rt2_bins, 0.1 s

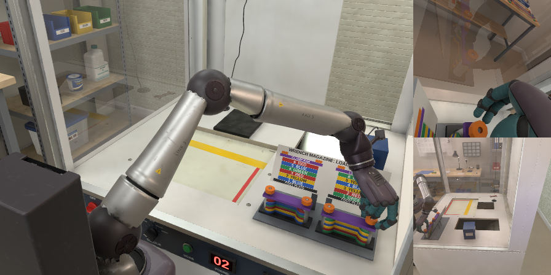R 454 -474 92, 0 1 -100, -49 -87 -1, 27, tips 14 25 124, 24 68 125, 6 68 125, -10 41 56, -22 42 51. Base. Camera -337 -417 693, 78 40 -49, 46 -89 1

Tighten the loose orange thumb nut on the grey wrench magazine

0 128 128 128 128 128 170 181 128 128 128 128 128 128 128 128 128 128 128 128 128 128 128 128 128 128
